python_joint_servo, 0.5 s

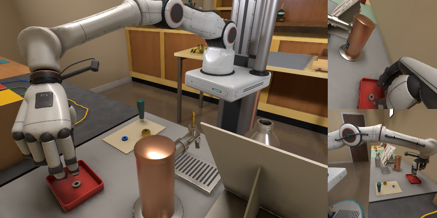R joints -5 67 36 16 75 -98, 838 191 79, 0 -1 -100, 36 93 0, 29, tips 21 41 177, 34 91 178, 9 92 178, -14 57 94, -30 54 83. Torso joints 530. Base. Camera 888 642 415, -54 -71 -45, -79 61 -2
arm.servo_j([-0.079, 1.173, 0.635, 0.279, 1.306, -1.716])
arm.gripper.move(0.029)
arm.move_thumb(0.021, 0.041, 0.177)
arm.move_index(0.034, 0.091, 0.178)
arm.move_middle(0.009, 0.092, 0.178)
arm.move_ring(-0.014, 0.057, 0.094)
arm.move_little(-0.030, 0.054, 0.083)
torso.move(0.530)
base.move(0.000, 0.000, 0.000)

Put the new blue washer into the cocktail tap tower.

arm.gripper.move(0.095)
arm.move_thumb(0.021, -0.015, 0.176)
arm.move_index(0.024, 0.147, 0.177)
arm.move_middle(0.008, 0.063, 0.111)
arm.move_little(-0.030, 0.056, 0.084)
